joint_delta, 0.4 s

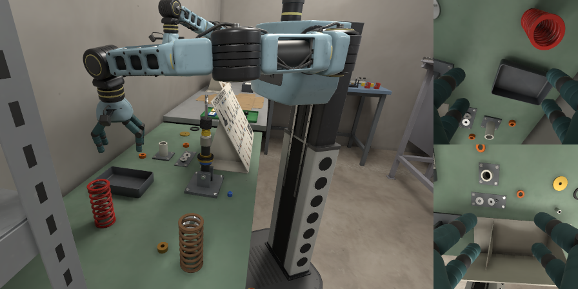R joints 128 81 -106 119 -75 105 -28, 378 -341 390, 0 0 -100, -39 -92 0, 57, tips 19 -36 131, 19 37 131, -19 37 131, -19 -37 131. L joints 89 17 -96 58 -80 80 29, 581 75 236, -3 -15 -99, 98 -20 0, 82, tips 19 49 131, 19 -49 131, -19 -49 131, -19 49 131. Torso joints 740. Base. Camera 522 731 511, -29 -87 -40, -95 30 3

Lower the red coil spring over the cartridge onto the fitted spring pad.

R500500500500500500500501t500500500i500500500m500500500r500500500 L458467500354498444593501i500500500m500500500r500500500 B500500500
